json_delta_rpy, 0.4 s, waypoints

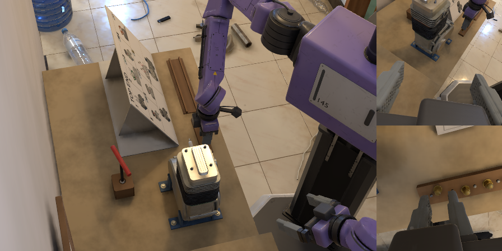R 194 -365 52, 0 0 -100, -60 -80 0, 25. L 394 63 365, -10 -80 -59, -99 13 0, 94. Base. Camera 1100 269 1592, -47 -37 -80, -66 75 5

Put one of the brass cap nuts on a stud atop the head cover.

{"right": {"position": {"x": 1.1, "y": 2.3, "z": -24.2}, "rotation": {"roll": 0.0, "pitch": 0.1, "yaw": -6.6}, "grip": 0.22}, "left": {"position": {"x": 0.2, "y": 0.0, "z": -0.3}, "rotation": {"roll": 0.0, "pitch": 0.1, "yaw": 0.0}}}
